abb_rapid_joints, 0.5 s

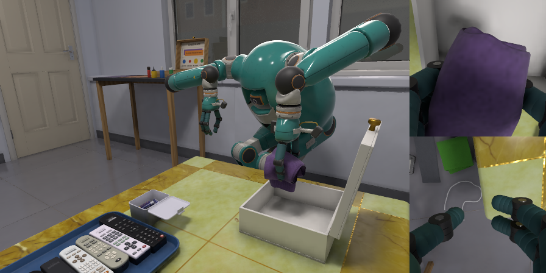R joints 116 38 -67 118 82 -100 84, 416 16 127, -1 0 -100, 94 33 0, 27, tips 0 -22 145, 12 22 146, -12 21 146. L joints 79 117 -57 105 -74 66 40, 472 499 126, 1 0 -100, 90 43 0, 30, tips 0 28 146, 12 -18 146, -12 -19 146. Torso joints 137. Base. Camera 965 977 413, -45 -85 -27, -88 48 -3
T_ROB_R: MoveAbsJ [115.9,38.1,-66.6,117.7,82.1,-99.6,84.3], vmax, fine, tool0;
T_ROB_R: g_MoveTo 26.6;
T_ROB_R: Set_thumb [0.0,-22.3,145.4];
T_ROB_R: Set_index [11.5,21.6,146.3];
T_ROB_R: Set_middle [-11.5,21.3,146.3];
T_ROB_L: MoveAbsJ [78.7,116.8,-56.5,105.0,-73.9,66.1,39.6], vmax, fine, tool0;
T_ROB_L: g_MoveTo 29.8;
T_ROB_L: Set_thumb [0.0,28.4,145.8];
T_ROB_L: Set_index [11.5,-17.8,146.0];
T_ROB_L: Set_middle [-11.5,-19.0,146.4];
Set_torso [136.8];
Set_base [0.0,0.0,0.0];

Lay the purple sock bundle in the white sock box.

T_ROB_R: g_MoveTo 26.7;
T_ROB_R: Set_thumb [0.0,-22.5,145.2];
T_ROB_R: Set_index [11.5,21.5,146.2];
T_ROB_R: Set_middle [-11.5,22.0,146.3];
T_ROB_L: MoveAbsJ [73.3,109.7,-60.6,92.0,-73.9,59.3,30.8], vmax, fine, tool0;
T_ROB_L: g_MoveTo 27.7;
T_ROB_L: Set_thumb [0.0,27.5,145.7];
T_ROB_L: Set_index [11.5,-16.7,145.1];
T_ROB_L: Set_middle [-11.5,-17.5,146.0];
Set_base [-0.1,0.1,0.0];
